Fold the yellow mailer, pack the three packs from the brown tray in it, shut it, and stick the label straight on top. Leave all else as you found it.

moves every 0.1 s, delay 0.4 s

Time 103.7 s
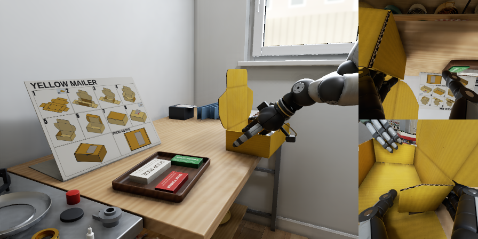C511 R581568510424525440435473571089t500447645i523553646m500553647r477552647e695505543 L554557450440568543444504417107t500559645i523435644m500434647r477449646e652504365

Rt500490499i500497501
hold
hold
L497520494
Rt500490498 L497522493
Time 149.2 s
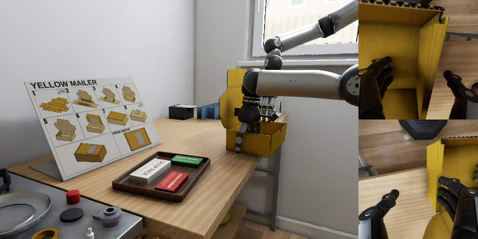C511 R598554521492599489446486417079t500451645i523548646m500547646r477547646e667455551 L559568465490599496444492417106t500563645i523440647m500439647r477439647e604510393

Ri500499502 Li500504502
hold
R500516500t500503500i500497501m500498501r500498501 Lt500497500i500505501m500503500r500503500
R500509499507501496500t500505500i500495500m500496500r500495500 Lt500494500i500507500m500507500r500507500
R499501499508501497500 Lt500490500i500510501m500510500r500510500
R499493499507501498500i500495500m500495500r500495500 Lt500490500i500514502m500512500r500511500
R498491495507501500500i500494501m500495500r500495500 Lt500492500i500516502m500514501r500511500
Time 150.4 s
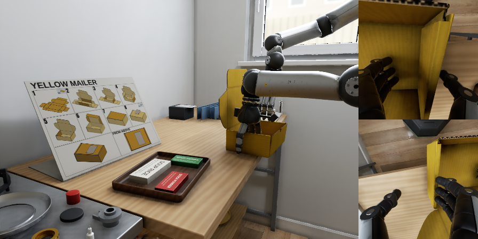C511 R597551519490600498445493417068t500455645i523542647m500541647r477541647e665454550 L559568465491600496444492418087t500551645i523443644m500447646r477454646e605510393

R500516491508501509500t500505500m500495500 L501468497498499505500t500500499m500506501
R503517492509501509500t500505500m500495500 L504459495503496506500t500499500i500507501
R504513493508500508500t500505500m500495500 L507459491506494507500
R503506496t500505500m500495500 L506460488507493507500t500498500m500501500
Rt500505500m500495500 L498467480508490505500m500502500r500503500
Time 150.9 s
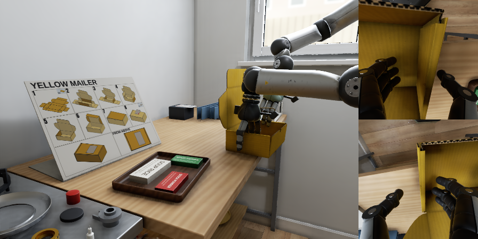C511 R594557512478597512444498417055t500461645i523544646m500534647r477544647e664460548 L558561464488599494445488417077t500548645i523451646m500453647r477455646e608511394

Rt500505500m500495500 L485477464508484501500t500501500m500501500r500501500
R499501499t500506500m500495500 L473486452508479499500t500501500
Rt500506500m500495500 L467490451508476498500t500499500r500499500
R497500499t500506500m500495500 L461492457507473498500
R490499501500499500500t500506500m500495500 L454495465505468497500e480498511
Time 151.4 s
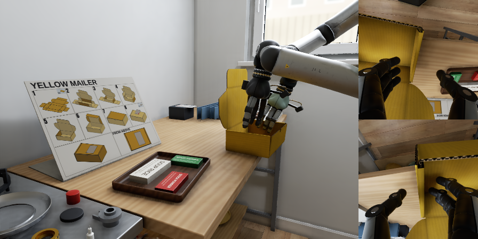C511 R595560511471594519445500417042t500468645i523544646m500527647r477544647e665463547 L557542455479598505462497407073t500547645i523456647m500456647r477457646e621512389

R483499502t500506500m500495500 L448496471503465495500e464497513
R477500503500498500500t500506500m500495500e484497496 L445497474503465494500
R474500504500497500500t500506500m500495500e483496495 L444498474503465495500
R473499504t500506500m500495500e483498494 L445499475502465495500
R473499504500498501500t500501500m500495500e482499492 L444502476501466496500
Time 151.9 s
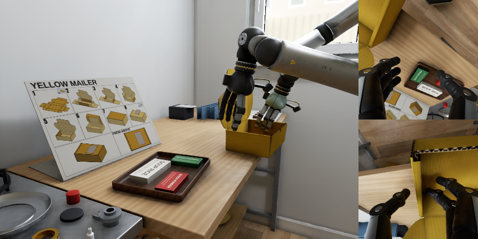C511 R591560512471594519445500416027t500476645i523544646m500520647r477544647e662463546 L535538433482598506517509402073t500547645i523456647m500456647r477456646e617512393

R472499504500497500500m500495500 L443506480500468496500
R472498504501497500500m500495500 L443508483500470496500
R473499504500498501500m500495500 L441509484499470496500
R477500504500498501500m500495500 L454508487499476498500
R481499504500498500500m500495500 L477503492500487500500
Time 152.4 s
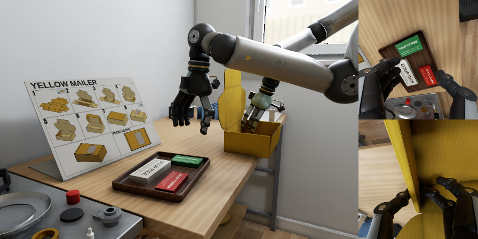C511 R576561514471594517449500414015t500480645i523544646m500513647r477544647e653461542 L504540421491600500573507432073t500546645i523456647m500456647r477456646e590506392

R488498502t500504499i500499500m500499499r500499500
R496498501t500508497i500496500m500498498r500496500
Rt500509497i500495500m500498498r500495500
Rm500497499
Ri500497500m500495499r500497500
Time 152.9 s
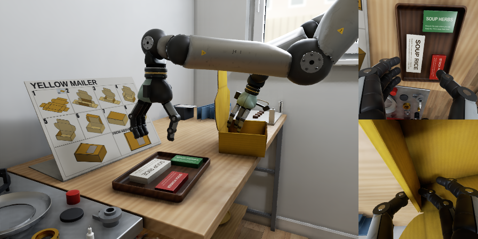C511 R563560516470594516452500412009t500480645i523544646m500507647r477544647e645461538 L484543416497600498592502461073t500546645i523456647m500456647r477456646e572497390

Rt500506499i500498500m500493498r500498500
Ri500498500r500498500
R502499500t500507498i500498500m500492498r500498500
R503499500t500508497i500497499m500491497r500497499
Rt500508497 L502499500
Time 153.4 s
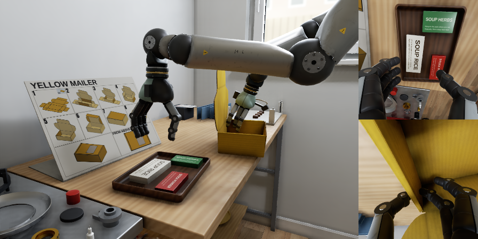C511 R563560516470594516452500412007t500484644i523538646m500508647r477539647e645461538 L485543416496600498592503460073t500546645i523456647m500456647r477456646e572497389

Rt500509497i500497500m500490496r500497500
Rm500489496
Rt500511496i500497500m500488495r500497500
Rt500517492i500494499m500485493r500494499
Rt500520491i500493499m500483493r500493499
Rt500521491i500493499m500481492r500493499
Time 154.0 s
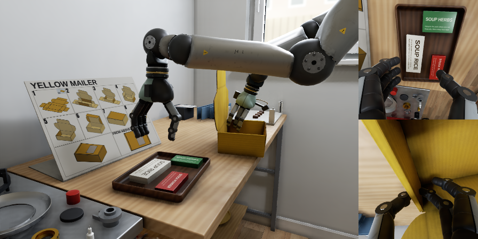C511 R563560517470594516452500412005t500485645i523534646m500508647r477534646e646461538 L485543416496600498592503460073t500546645i523456647m500456647r477456646e572497389

Ri500495499m500479491r500495499
Rt500521490i500495499m500476490r500495499
Rt500522490i500496500m500475489
Rt500522489i500496499m500473488r500496499
Rt500523489i500497500
Rm500471487
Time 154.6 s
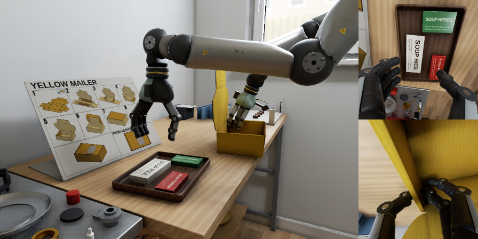C511 R563560517470594516453500412004t500488644i523526645m500510648r477526645e646461538 L485543416496600498592503460073t500546645i523456647m500456647r477456646e572497389

Rt500523488i500498500m500471486r500498500
Rt500524487m500470485
hold
Ri500498500m500469485r500499500
Rt500525486i500498499m500469484r500498500
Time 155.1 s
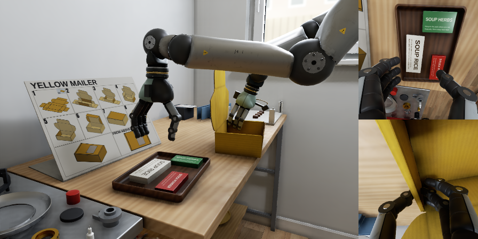C511 R563560517470594516453500412003t500489645i523520644m500510649r477521644e646461538 L485543416496600498592503460073t500546645i523456647m500456647r477456646e572497389

Rt500526486m500468484
R498499501t500526485
R493499503i500499500m500467483
R489499505501500500500
R487499506 L501499500
R486499506
R486499506
R490499505
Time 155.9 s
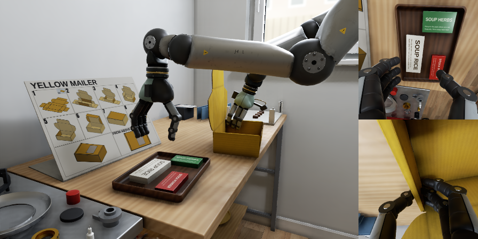C511 R560560518470594516453500412003t500490645i523518643m500511649r477519644e644461537 L485543416496600498592503460073t500546645i523456647m500456647r477456646e572497389

R494499503t500526485m500466482r500499499
hold
hold
R501499500
hold
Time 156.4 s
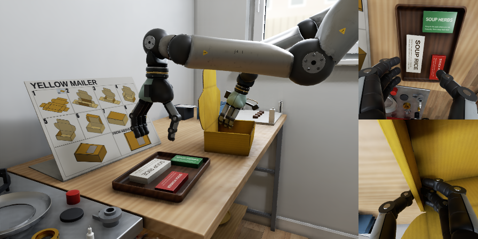C511 R554560520470594516453500412003t500490645i523518643m500511649r477519644e640461534 L485543416496600498592503460073t500546645i523456647m500456647r477456646e572497389

hold
R501500500500501500500 L500513506500500499500t500499500i500501500m500501500r500502500
R501500500500502500500 L498528512501500498500t500498500r500501500
R501499500500504500500t500525486m500465481 L497533514502501497500t500493500i500503500m500503500r500504500
R501499499501505500500 L497531512t500497500r500502500
R501499499501506500500 L499528507501500499500t500495500i500503500m500503500r500504500
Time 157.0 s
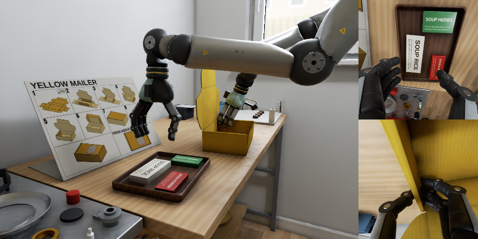C511 R553560521470594516452500412003t500490645i523518643m500511649r477518643e639461534 L485545417497600498592502460073t500546645i523456647m500456647r477456646e572497390

R502499499500507500500 L501523502t500501500i500501500m500501500r500500501
R502499500500507500500 L503519499t500501500r500499500
R501499500500506500500 L504513499r500499500
R501499500500504500500
R501500500501503499500 L503500500
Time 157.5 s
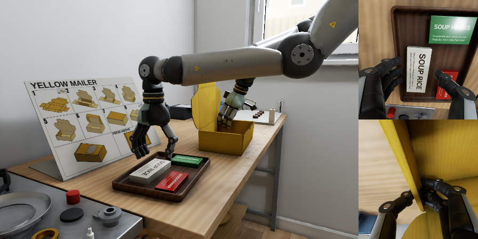C511 R553560521471594519444500417003t500490645i523518643m500511649r477518643e639462533 L483562422501600499592499460065t500542645i523459647m500459647r477460647e567493391

Rm500464480 L505498498
R501499499500501500500 L509500496
hold
hold
L500500500
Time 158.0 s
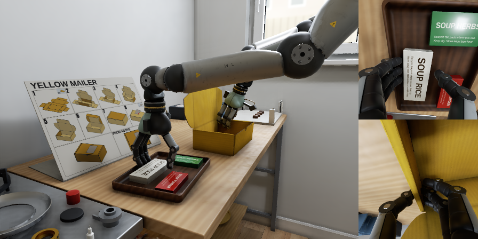C511 R553560521473594521439500421003t500490645i523518643m500511649r477518643e637462531 L484566422500600500591500460066t500543645i523459647m500459647r477459647e568494391

L499502501
Rt500524487m500464479 L499503501
L500503500
L501502500
hold
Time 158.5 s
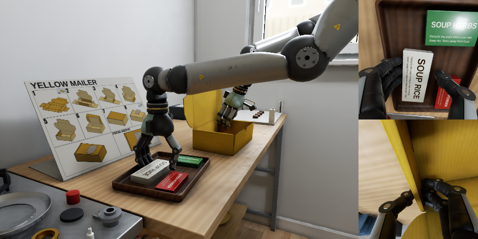C511 R553560521473594521438500421003t500490645i523518643m500511649r477518643e638462532 L485567421500600500591499460066t500543645i523459647m500459647r477458647e569494390

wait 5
Rt500524488m500463478 L502498500
hold
hold
hold
Rt500512494m500480491 Lt500496500i500503500m500503500r500503500
Rt500500499m500499500 Lt500493500i500507500m500507500r500507500
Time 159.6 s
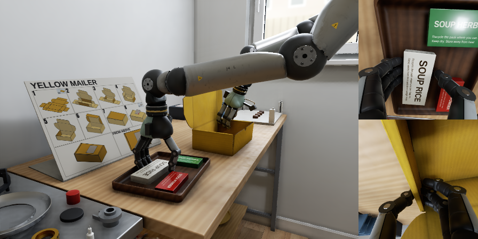C511 R553560521473594521438500421003t500490645i523518643m500510649r477518643e638462532 L485568422500600500591500460066t500543645i523459647m500459647r477458647e569494390

Rt500499500i500501500m500501500r500501500 Lt500490500i500510500m500510500r500510500
Lt500498500i500501500m500501500r500501500
Rt500500499i500502500r500502500 Lt500494499i500503499m500503499r500503499
Ri500502500m500500499r500502500 Lt500488498i500504499m500505499r500505499
Rt500495500i500506501m500504499r500506501 Lt500484497i500507499m500508499r500508499
Rt500487499i500511502m500509497r500511502 Lt500486497
R502499500t500483499i500515502m500515497r500515503 Lt500485497i500509499m500510499r500510499
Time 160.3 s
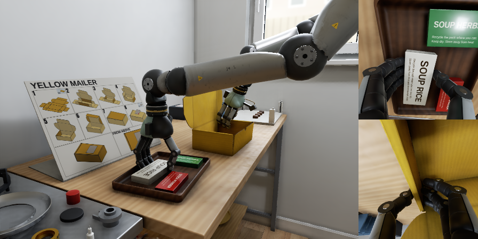C511 R553560521473594521438500421008t500487646i523519644m500513650r477519643e637462531 L485568422500600500591500460055t500537645i523465647m500465647r477464647e569494391

Rt500489500i500511502m500512499
Rm500507500
Rt500499500i500502501m500501500r500502501
Ri500499500r500499500
Ri500498500r500498500
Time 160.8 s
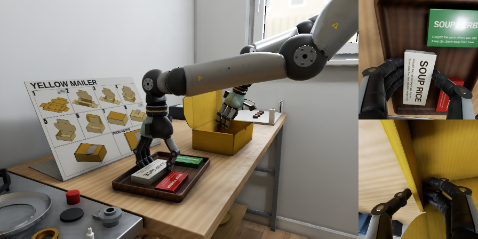C511 R553560521473594521438500421033t500474645i523533646m500525647r477533646e638462531 L485568422500600500591500460051t500535645i523467646m500466647r477465647e569494390

Ri500497500r500497500
Ri500497500
Ri500497500r500497500
Ri500497500r500497500
Ri500497500r500497500
Ri500497500r500497500
Ri500497500r500497500
Ri500497500r500497500
R504491499501498500500r500497500e498493503
R508477497501494500500
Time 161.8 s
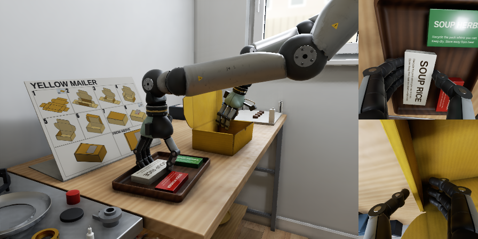C511 R553560521473594521438500421036t500473645i523528646m500526647r477529646e638462532 L485568422500600500591500460051t500535645i523467646m500466647r477465647e569494390

R512467496502488499500
R515465496503481498500
R512473497503482498500
R507487499502491498500
hold
hold
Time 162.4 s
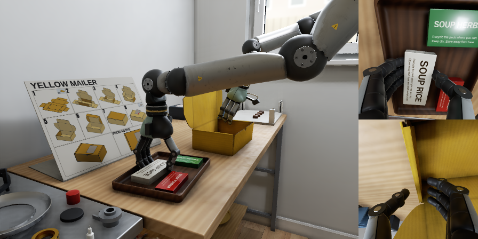C511 R557550519471594520449502414036t500473645i523526646m500526647r477526646e641455538 L485568422500600500591500460051t500535645i523467646m500466647r477465647e569494390

hold
R501499500
hold
Le492494497
Le489492494
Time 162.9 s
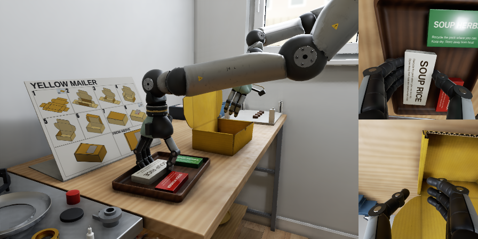C511 R559545519471594518461505408036t500473645i523526646m500526647r477526646e642453540 L485568422500600500591500460051t500535645i523467646m500466647r477465647e569494391

Le488491495
Le488490495
Le486488495
Le485487495
Le485487496
